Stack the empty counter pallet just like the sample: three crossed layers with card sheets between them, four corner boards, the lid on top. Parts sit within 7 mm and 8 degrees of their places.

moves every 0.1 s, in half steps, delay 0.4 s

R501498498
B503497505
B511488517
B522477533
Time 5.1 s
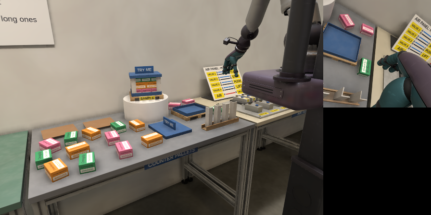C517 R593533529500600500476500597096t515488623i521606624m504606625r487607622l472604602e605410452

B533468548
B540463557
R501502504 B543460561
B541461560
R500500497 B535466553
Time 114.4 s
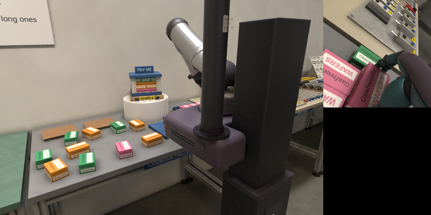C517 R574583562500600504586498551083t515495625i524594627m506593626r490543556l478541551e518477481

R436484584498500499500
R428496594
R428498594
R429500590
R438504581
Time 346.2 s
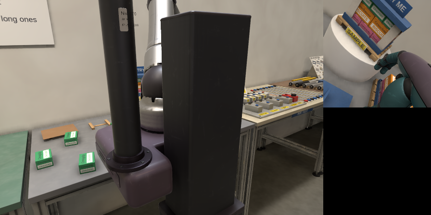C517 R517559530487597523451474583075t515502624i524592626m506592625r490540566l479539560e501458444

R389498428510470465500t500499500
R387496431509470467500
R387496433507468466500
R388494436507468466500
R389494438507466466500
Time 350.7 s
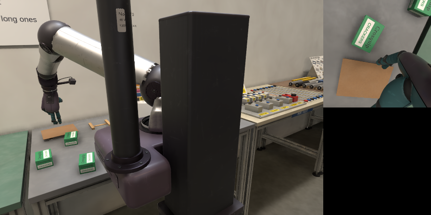C517 R366572499474562574511578438096t515488623i524605624m506606625r490540566l479539560e424489411

R491524512497470492500
R496526511
R498528510
R498526506500498500500
R501518503
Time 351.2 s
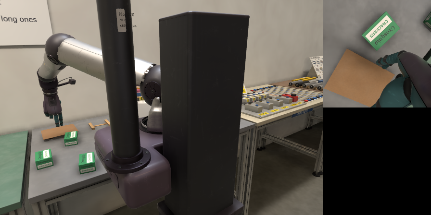C517 R362577502460566563535575444096t515488623i524605624m506606625r490540566l479539560e423497418

hold
hold
hold
R503498499
hold
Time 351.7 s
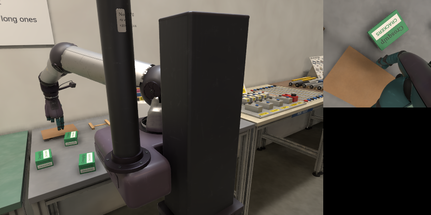C517 R361582503459567561538574444096t515488623i524605624m506606625r490540566l479539560e423501420

R502500501
R502506501
R502514501
R502522501
R500530500
R499534502
R499532502
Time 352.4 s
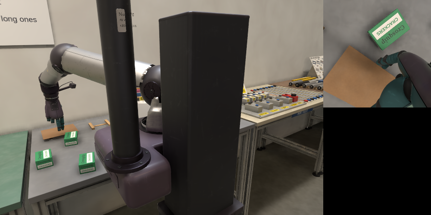C517 R361583503459567562538574444096t515488623i524605624m506606625r490540566l479539560e423502421

R502530501
R502524501
R502518501
R501516503
R500514504
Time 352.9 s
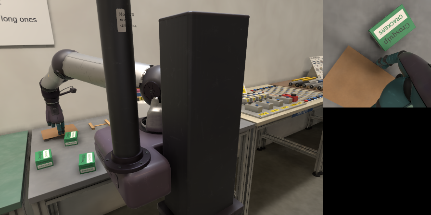C517 R360590504459567562538574444096t515488623i524605624m506606625r490540566l479539560e423507422

R497512507
R496508509
R497506507
hold
hold
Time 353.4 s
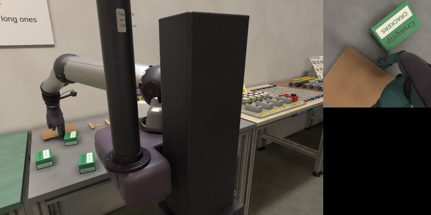C517 R360594505459567562538574444096t515488623i524605624m506606625r490540566l479539560e423511423

hold
Ri500501500
Rm500502500
hold
hold
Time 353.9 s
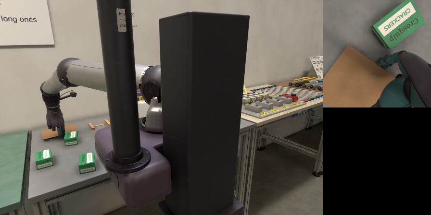C517 R359594505459567561538574444096t515488623i524605624m506605625r490540566l479539560e424514425

R501500503504500501500t500514502i500486501m500489500
R498498506
R497494507505500504500t500513501i500487500m500489500
R497490507505500504500i500489500m500488500
R499490508507500505500i500488500m500488500
R497492507i500488500m500488500
R497494507505500504500t500502498i500495500m500488500
R497494507505500504500t500508499i500495500m500495500
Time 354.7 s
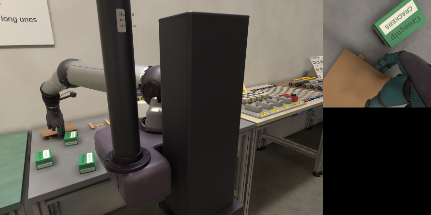C517 R358594506458566563537575446075t515502625i524590625m506593626r490540566l479539560e424514425

R499494508505500504500t500510500m500495500
R497494507505500504500t500511500
Rt500502500i500497500m500496499
R501496503t500506499i499496499m500496498r500500497l500500498
R504496501502500501500t500501500i500499500m500499500r500499500l500501500
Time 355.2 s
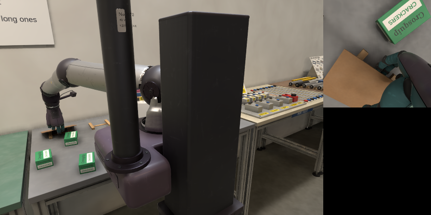C517 R357593508456562565535578448053t515509624i524576626m506577626r490540566l479539560e424514425

Rt500506500i500499500m500499500r500500499l500500499
R503498499t500502500i500502500m500502501r500500501l500500501
Ri500502500
Rr500500501
hold
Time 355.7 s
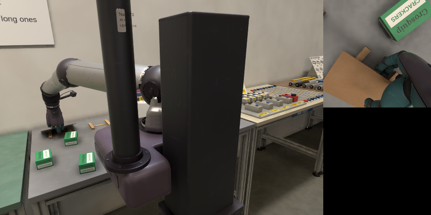C517 R357592509456561566534580450040t515517624i523572625m506573625r490540565l479539559e424514425

hold
hold
R507498499
hold
hold
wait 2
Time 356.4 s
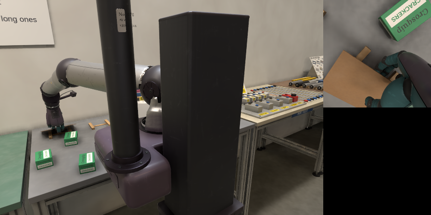C517 R357593509456560566534580450040t515520624i524574625m506574625r490540566l478539560e424514425

R505498498507500505500t500505500i500495500m500495500
R506498496515500510500
R507500492520500514500i500495500m500495500
R507498492522500515500t500503500i500495500m500495500
R507500494515500510500t500503500i500495500m500495500
Rt500503500i500495500m500495500
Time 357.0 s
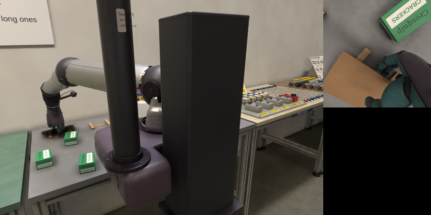C517 R357593509455559567533581451035t515522624i524572625m506572625r490540566l478539560e423511422

Rt500504500i500495500m500495500
Rt500504500i500495500m500494500
Rt500504500i500495500m500494500
Rt500504500i500495500m500494500
Rt500504500i500495500m500494500
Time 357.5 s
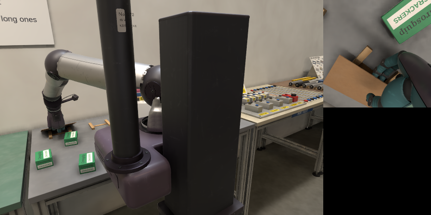C517 R357593509451548573527588461022t515527624i524564625m506564626r490540566l478539560e421506416

Rt499504500i500495500m500494500
Rt499504500i500494500m500495499
Rt500504500i500495500
Rt500504500
Rt500501500
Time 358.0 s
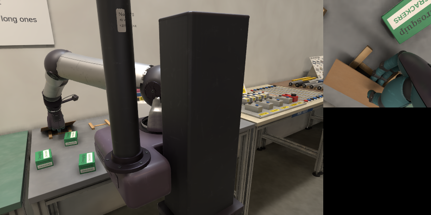C517 R357593509451547573527588461006t515534624i524555626m506554626r490540566l478539560e420506416

Rt501506498i499496498m500496498r500500499l500500499
Rt501512496i498493497m499494497r500500497l501500497
R503494499501500503500t502517494i498492497m499492496
R505490498r500500497l501501497
R506482496503500503500t502516494i498492497m499492496r500500497l501500498
R507476494l500500498
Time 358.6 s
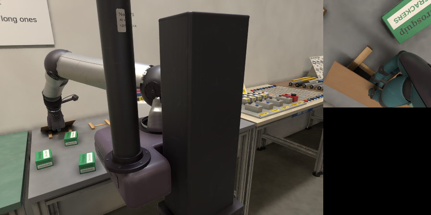C517 R357593509451547573527588461000t515537624i524550625m507551625r490540565l478539559e420506416

R507468492505500504500r500500497l500500498
R511458489507502505500
R514448480509502506500r500501497l500501498
R523438468510502506500
R532428459512502507500
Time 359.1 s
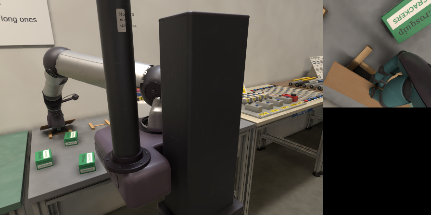C517 R358590508450546574526589462000t515538624i524550625m506550625r490540561l479539555e420503414

R537422450513502510500r500501499l500501498e518406438
R541420445515502510500
R545422442515502510500
R552428441515502510500r499501499
R559438439515502510500
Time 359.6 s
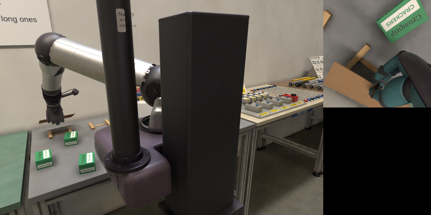C517 R361579503449539577522592468000t515538624i524550625m505550625r490541558l479541552e421489404

R565446440515502510500
R571456440513502510500
R576462440512502509500
R580468439509502506500
R584472441
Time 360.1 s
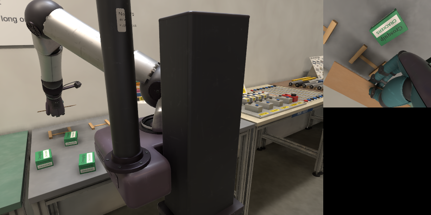C517 R370564492448526581514596478000t515538624i524550625m505550625r490542556l478541551e429470392

R586476442504502501500
R588478442504504501500
R588482442504504501500
R587482444505504504500
R588482447t501516494i497491496r500501499
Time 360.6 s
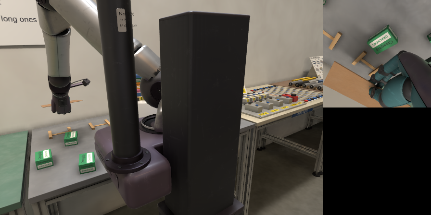C517 R385556479447518583510598484000t515538624i524550625m505550625r490542556l478541551e441455386

R585482448503502503500e563458482
R578482450504502501500
R567486456504502501500
R553488465
R539492477
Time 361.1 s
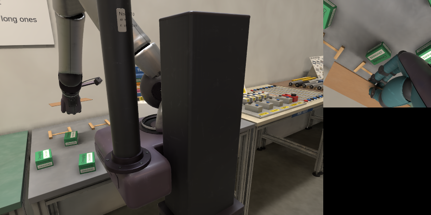C517 R402552468449515584508599487000t515538624i524549625m505550625r490542556l478541551e455445383

R529494486
R519496490
hold
hold
hold
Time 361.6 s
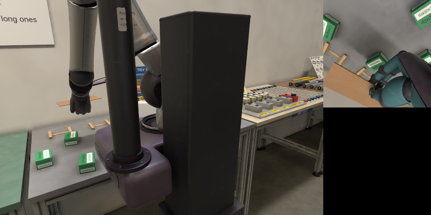C517 R414550460449514585507599488000t514538624i524549625m505550625r490543556l478541551e463441379

hold
hold
hold
R502500501
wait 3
B500499500
B500492500
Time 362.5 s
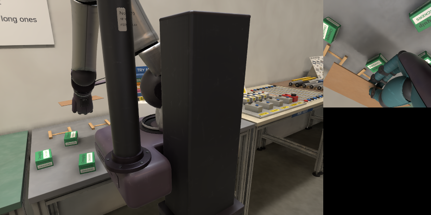C517 R415550459449514585507599488000t514538624i524549625m505550625r490543556l478541551e463440379

B500480500
B500466500
B500453499
B500444499
B500438499
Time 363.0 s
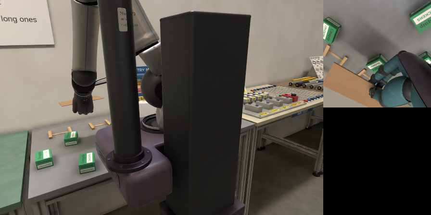C517 R419550462449514585507599488000t514538624i524549625m505550625r490543556l478541551e467440381

R503500499502500501500 B500437500
B500439500
R501500498 B500445500
B500453499
B500465500
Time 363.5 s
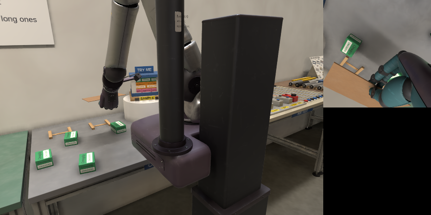C517 R443550476450513585507599488000t514538624i524549625m505550625r490543556l478541551e492440396

B500478500
hold
hold
hold
hold
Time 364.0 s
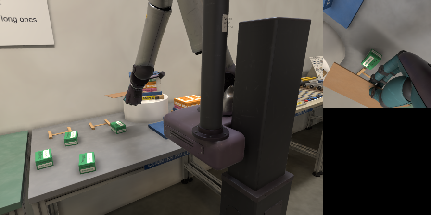C517 R463550488450513585506599489000t514538624i524549625m505550625r490543556l478541551e510441407

hold
R509498504
R514496508
R525496514
R537496521
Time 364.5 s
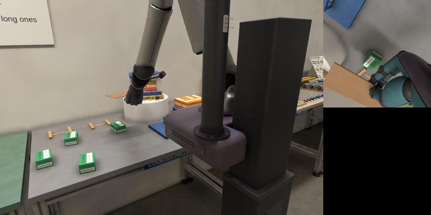C517 R462550488450513585507599489000t514538624i524549625m505550625r490543556l478541551e510441407

R556500533
R572500541
R585498551e563482574
R593498554
R584496548e574488568
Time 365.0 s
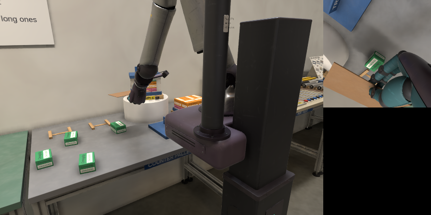C517 R469550492450513585507599489000t514538624i524549625m505550625r490543556l478541551e514439412

R569498538
R557498531
R551500529
R549498528
R549498528
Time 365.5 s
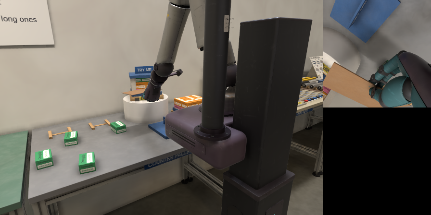C517 R485550501450513585507599489000t514538624i524549625m505550625r490543556l478541551e527436425

R549496528
R551496529
R556496533498500499500
R561496535
R568494540500500500500
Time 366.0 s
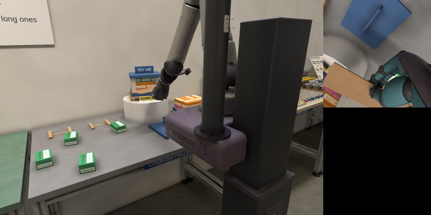C517 R493550506450513585507599489000t514538624i524549625m505550625r490543556l478541551e541436435

R577494544
R586492549
R593492554
R596494557
R596496557
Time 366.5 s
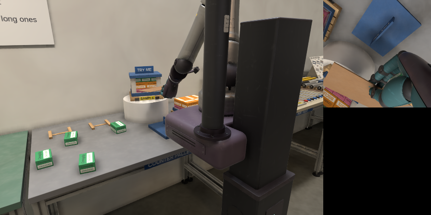C517 R505549513449514585507599488000t514538624i524549625m505550625r490543556l478541551e560439441

R596496555
R596498555498500499500
R596498555
R596498557496502499500
R593498558494502498500e518508498
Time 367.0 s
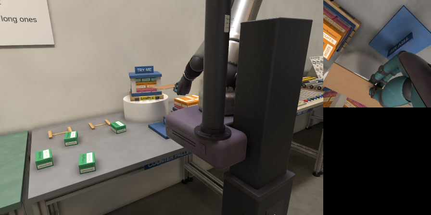C517 R524548524449514585507599488000t514538624i524549625m505550625r490543556l478541551e582446440

R590500561495502496500
R586504564495502496500e483498521
R583510567495502496500
R577516571495502496500e469506550
R566526578495502496500
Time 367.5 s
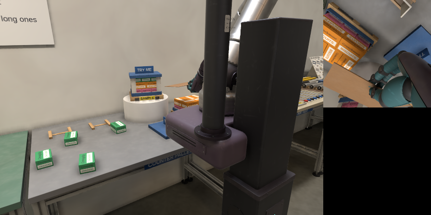C517 R543548536450517585508599485000t514538624i524549625m505550625r490543556l478541551e590449439

R554538580495502496500e466524579
R531552573495502496500
R511560560494504498500
R494556543
R490546530496502499500
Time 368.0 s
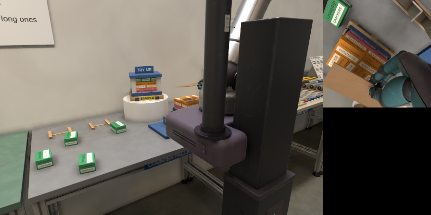C517 R558553550451521585510598482000t514538624i524549625m505550625r490543556l478541551e586451449

R491532518
R493522512499500497500
R494512504
hold
hold
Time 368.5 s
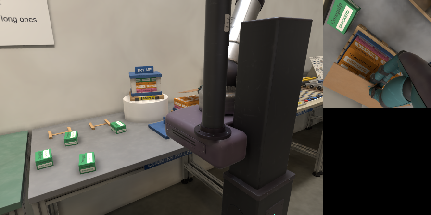C517 R559563560453524585511597479000t514538624i524549625m505550625r490543556l478541551e583459461

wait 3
R499498497t501517493
R498498495
R496498494
hold
hold
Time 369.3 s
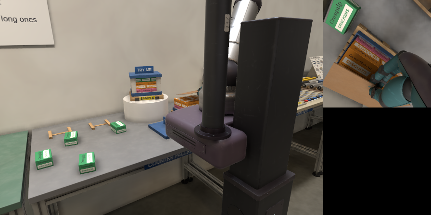C517 R558565561453525585512597478000t514538624i524549625m505550625r490543556l478541551e583460463

hold
R501502498499500502500
R501506498
R501516498500500504500
R499522497500500506500
R500526496502500507500
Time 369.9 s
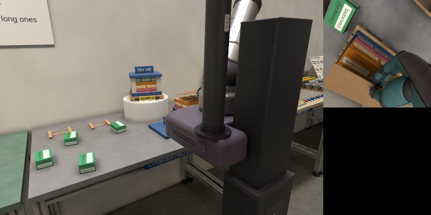C517 R558565561453525585512597478000t514538624i524549625m505550625r490543556l478541551e583460463

R498524495500500506500
R500522496500500504500
R497518497
R499516497
R499514497
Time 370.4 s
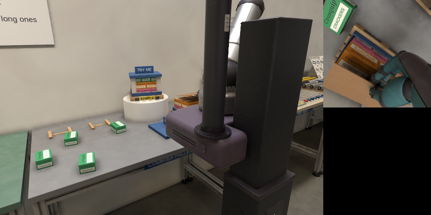C517 R558569560452523585508597478000t514538624i524549625m505550625r490543556l478541551e588464464

R499510497
hold
hold
hold
hold
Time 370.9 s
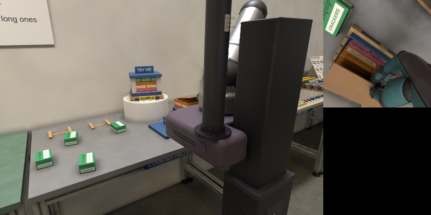C517 R557573560452523585507597478000t514538624i524549625m505550625r490543556l478541551e590467465

Rt501509497i498496498m500496498
Rt500501500i500499500m500499500
Rt500498500i500502500m500502500
Rt500496500i500504500m500504500
Rt500490500i502516501m500512500r500499502l500499501
Rt501490500i500515501m500512500r500498506l500498505
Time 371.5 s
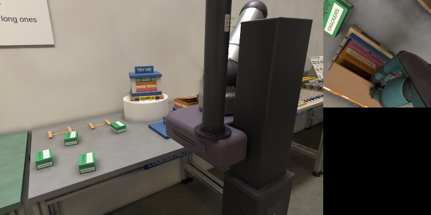C517 R557573560452523585507597478000t514537624i524550625m506551625r490543556l478541551e591467466

Rt501497500i500509500r500499504l500499504
Ri499502499m501503500
Rr500499505l501499504
Rr500499505l501499504
R500500496496500499500r500499505l501499504
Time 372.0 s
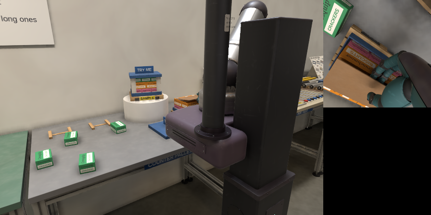C517 R557573560452523585507597478022t515527624i524565626m506564625r490541560l478540554e590467465

R501502496494500493500r500500502
R501502496489498489500l500500501
R504502495486498486500
R502504494486498486500
R501508496485498488500
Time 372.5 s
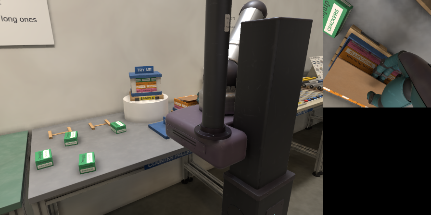C517 R557574560452524584508597477020t515530624i524565625m506564625r490540566l479539559e588466466

R499512497485498488500e419490524
R499514497484498487500
R498508499487498489500
hold
R501500498
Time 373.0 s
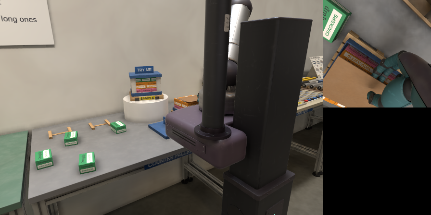C517 R558576560453536580517593467020t515530624i524564625m506564625r490540566l479539560e574462470

R501500498499500497500
hold
hold
hold
hold
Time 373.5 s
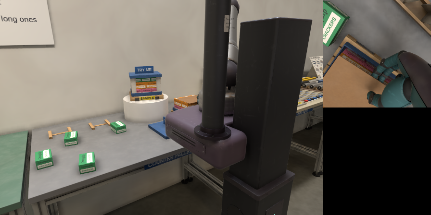C517 R558578560454543578522590462020t515530624i524564625m506564625r490540566l479539560e566462473

R510496487500498500500
R516492476500496500500
R519484473
R514478480
R506480490
R501488498
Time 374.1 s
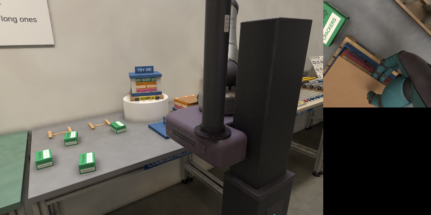C517 R558578559454544577522590462020t515530624i524564625m506564625r490540566l479539560e566461472

R494496504
R493498508
R492500510
R492500510
R492498510
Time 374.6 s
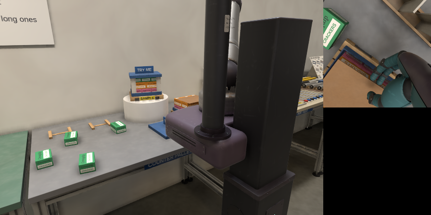C517 R560575557453544577523590462020t515530624i524564625m506564625r490540566l479539560e567459470

R493496508
R496496505e487502506
hold
R500498500
hold
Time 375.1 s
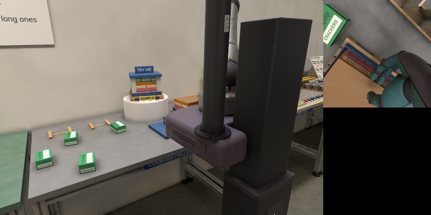C517 R559575559453544577523590462020t515530624i524564625m506564625r490540566l479539560e565460471

hold
hold
R504498500500494500500
R510496502500488500500
R509498504
R505498504
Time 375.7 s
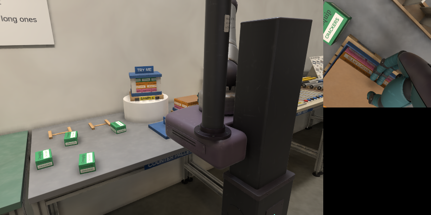C517 R558575559453544577523590462020t515530624i524564625m506564625r490540566l479539560e564460472

R498500506
R496498505
R494500504
R496498505
hold
